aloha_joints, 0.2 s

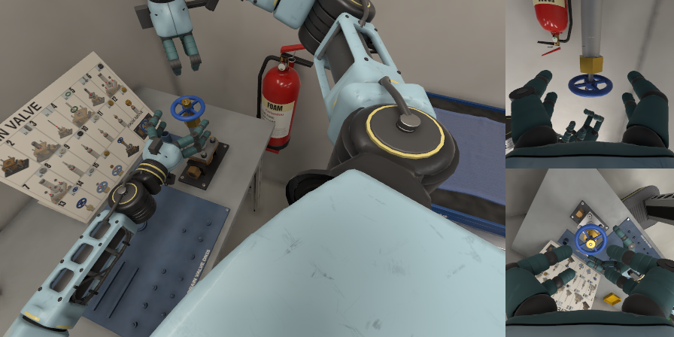R joints 86 59 -66 94 -91 111 64, 489 -324 357, 0 -1 -100, -87 50 0, 40, tips 19 -28 112, 19 28 112, -19 28 112, -19 -28 113. L joints 47 3 -80 77 -38 -5 -5, 477 -264 234, 39 -92 -7, 92 39 0, 104, tips 19 60 131, 19 -60 131, -19 -60 131, -19 60 131. Torso joints 841. Base. Head -52 58. Camera 97 -57 668, 32 -42 -85, -79 -61 0
[0.821, 0.046, -1.395, 1.346, -0.657, -0.084, -0.093, 0.93, 0.019, 0.060, 0.131, 0.019, -0.060, 0.131, -0.019, -0.060, 0.131, -0.019, 0.060, 0.131, 1.499, 1.023, -1.144, 1.633, -1.597, 1.943, 1.117, 0.36, 0.019, -0.028, 0.112, 0.019, 0.028, 0.112, -0.019, 0.028, 0.112, -0.019, -0.028, 0.113, 0.841, 0.000, 0.000, 0.000, -0.910, 1.010]

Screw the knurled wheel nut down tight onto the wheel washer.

[0.813, -0.083, -1.339, 1.162, -0.684, 0.002, -0.114, 0.93, 0.019, 0.060, 0.131, 0.019, -0.059, 0.131, -0.019, -0.059, 0.131, -0.019, 0.060, 0.131, 1.499, 1.023, -1.144, 1.634, -1.596, 1.943, 1.118, 0.36, 0.019, -0.028, 0.112, 0.019, 0.028, 0.112, -0.019, 0.028, 0.112, -0.019, -0.028, 0.112, 0.841, 0.000, 0.000, 0.000, -0.910, 1.010]
